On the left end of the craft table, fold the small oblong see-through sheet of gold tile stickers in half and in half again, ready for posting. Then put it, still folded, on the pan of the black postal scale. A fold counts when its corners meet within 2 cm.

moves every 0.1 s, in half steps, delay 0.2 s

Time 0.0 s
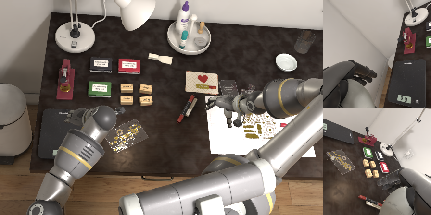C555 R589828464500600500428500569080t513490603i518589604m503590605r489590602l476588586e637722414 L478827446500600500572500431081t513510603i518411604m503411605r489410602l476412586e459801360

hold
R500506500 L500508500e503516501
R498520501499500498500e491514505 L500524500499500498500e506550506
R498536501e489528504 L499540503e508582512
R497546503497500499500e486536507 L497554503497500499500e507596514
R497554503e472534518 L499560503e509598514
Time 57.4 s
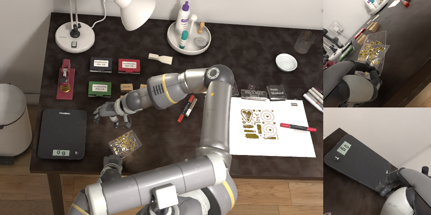C555 R494878481500600500403500524056t513505605i518574605m503574605r489574602l477576591e581788472 L506898446501599514494514401000t527434579i525411604m504466554r492468550l482468546e461871351

L492472503i499497498
L487472498i500498499
L479476484
L473478467
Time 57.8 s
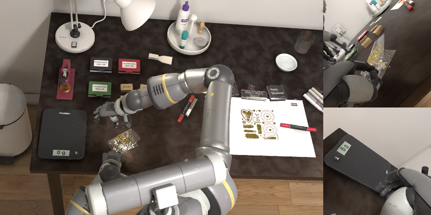C555 R494878481500600500403500524056t513505605i518574605m503574605r489574602l477576591e581788472 L504892446501599514494514401000t527434579i524408602m504466554r492468550l482468546e459869352

L467484450e463490456
L467490437
L471494436
L477500442
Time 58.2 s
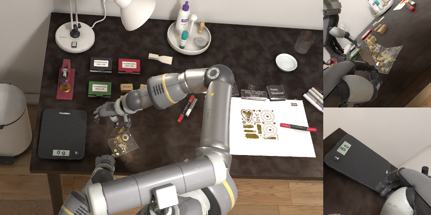C555 R494878481500600500403500524056t513505605i518574605m503574605r489574602l477576591e581788472 L497888434501599514494514401000t527434579i524408602m504466554r492468550l482468546e452868343

L485502465
hold
hold
hold
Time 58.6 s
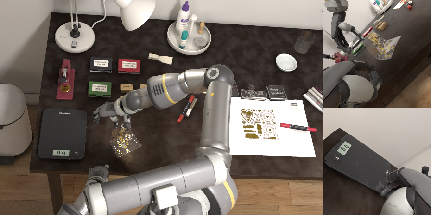C555 R494878481500600500403500524056t513505605i518574605m503574605r489574602l477576591e581788472 L494888427501599514494514401000t527434579i524408602m504466554r492468550l482468546e449867334

R499492504500510500500e515514501
R500484511500520500500t500502500i500498500m500498500r500499500l500498501e526526501
R505478513501528504500t500505500i500497500m500499500r500498500e538536499
R510472509503532508500t500502500i500498500m500499500r500499500l500497500e547540496
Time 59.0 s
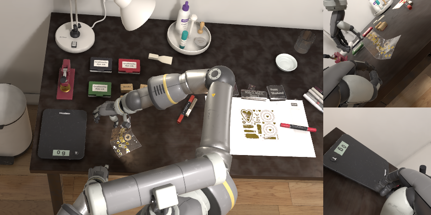C555 R494876483500600500405500532056t513505605i518573605m503574605r489574602l477576591e584791473 L494888428501599514494514401000t527434579i524408602m504466554r492468550l482468546e449868335

R515476505503528509500t500501500i500499500r500497500l500497500e547538494
R515484501505522509500t500506500i500496500m500497500e538532493
R516490497505518507500t500501500i500499500m500499500r500499500 L500500500
R519490493505518507500t500502500i500498500m500499500r500497500l500498500
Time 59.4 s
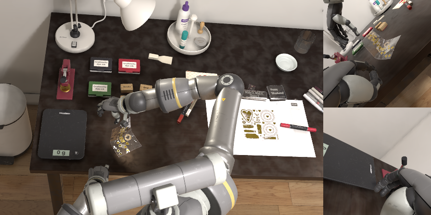C555 R497871484494600503414493551050t513509605i518571605m503572605r489571602l477572592e593799471 L494888428501599514494514401000t527434579i524408602m504466554r492468550l482468546e449868335

R530494489508524510500t500507499i500495500m500497500
R541498483511528513500t500502500i500497500l500497500
R545502478511530513500t500501500i500499500m500499500r500497500
R543506476513532512500t500505500i500497500m500498500r500496500l500497500
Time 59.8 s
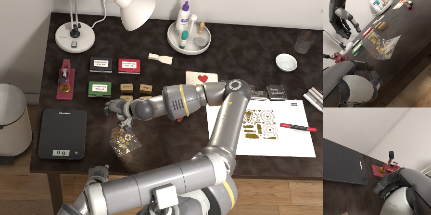C555 R505870481487598512428482567041t513514604i518566605m503569605r489568602l477569592e601803469 L494888428501599514494514401000t527434579i524408602m504466554r492468550l482468546e449868335

R539514480515530512500t500501500i500498500m500497500r500497500
R534516482515526514500t500501500i500499500m500499500r500498500
R519510489510516509500t500506499i500496500m500498500
R505504496t500499500i500499500m500497500
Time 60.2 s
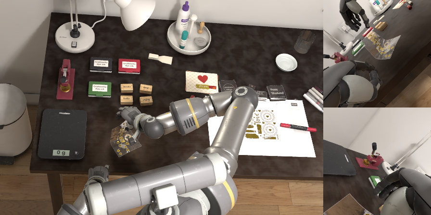C555 R512872478482595524444469577037t513515604i518564605m503567605r489565602l477567592e606808467 L494888428501599514494514401000t527434579i524408602m504466554r492468550l482468546e449868335

hold
Ri500502500
Rt500501500i500499500m500499500r500498500l500498500 L501500502500504500500
R499500503497496497500i500499500r500497500l500497500 L497502510500516500500
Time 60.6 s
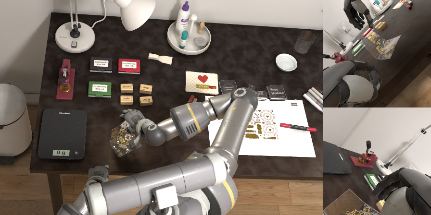C555 R513872477481595526446468578036t513515604i518563605m503564605r489565602l477567592e605809467 L494888428501599514494514401000t527434579i524408602m504466554r492468550l482468546e449868335

R498498505492492494500t500507500i500496500m500499500 L495504521500528500500
R496496508485488493500t500499500i499500500m500500501 L499504534500534500500
R497496510482486491500t500504500i500498500m500498500 L507508544499534498500
R496498512480484490500t500498500i500501500 L512510551499534498500
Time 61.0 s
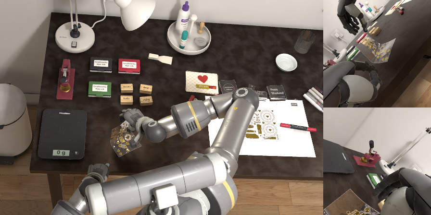C555 R512872478483597519441475577030t513519604i518561605m503563605r489562602l477564592e607807466 L494889432503599513476514404000t527434579i524408602m504466554r492468550l482468546e446863338

R496500512477482489500 L511514555500534500500
R494500513476482487500 L510518554500534500500
R494500513477482489500e491480505 L511522549502534499500
R493502511478482491500 L506524542502534499500
